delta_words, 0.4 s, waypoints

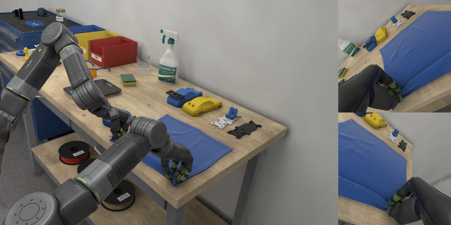R 58 579 690, 3 100 2, 78 -3 62, 2, tips 15 33 125, 21 51 126, 4 51 125, -13 47 121, -28 49 109. L -124 578 859, 3 100 2, -68 3 -73, 2, tips 15 -35 126, 21 -52 126, 4 -52 126, -12 -47 122, -28 -49 109. Camera 595, 4 47 88, 100 -8 0

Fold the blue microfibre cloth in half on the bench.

R left 1 down 1 near 2 tipaway 0 close 2t504537483i498480491m501492495l500500500 L left 2 down 1 tipaway 0 close 2t505462481i497521490m501509494r500500500l500500500
